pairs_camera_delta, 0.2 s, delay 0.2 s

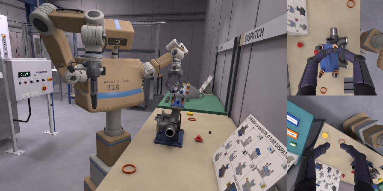R -180 27 637, -4 98 22, -21 -22 95, 26, tips 0 -22 146, 0 21 147. L 182 -30 1055, -13 98 -15, -96 -9 25, 11, tips 0 14 146, 0 -13 146. Base. Camera 523, 4 -98 -22

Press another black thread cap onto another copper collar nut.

R: position x=+0 y=+0 z=+0 grip=+1 thumb thumb_x=+0 thumb_y=+0 thumb_z=+0 index index_x=+0 index_y=+0 index_z=+0 | L: position x=-2 y=+24 z=+0 rotation rx=+0.5 ry=+0.0 rz=+0.1 grip=-11 thumb thumb_x=+0 thumb_y=-10 thumb_z=-4 index index_x=+0 index_y=+13 index_z=-6 | base forward=+0 left=+0 turn_left=+0.0
